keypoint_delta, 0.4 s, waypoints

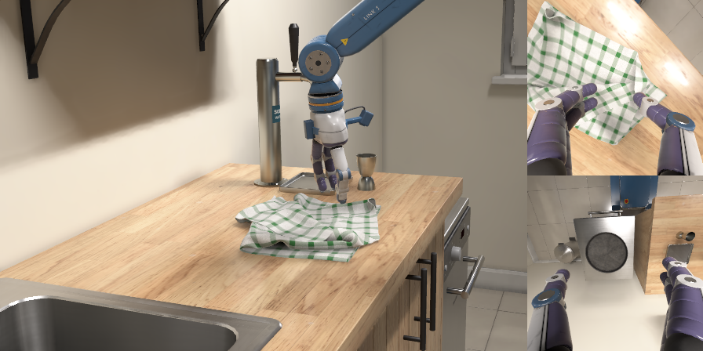R 375 6 1960, 0 100 0, -41 0 -91, 126, tips 0 -75 146, 12 74 147, -12 74 147. L 114 332 1266, 9 99 11, 25 8 -96, 50, tips 0 34 145, 12 -33 146, -12 -33 146. Camera 1340, -1 23 97, 100 4 0

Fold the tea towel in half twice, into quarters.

R500500500500500500500500500 L484496455508499515496498501t500500500i500500500m500500500
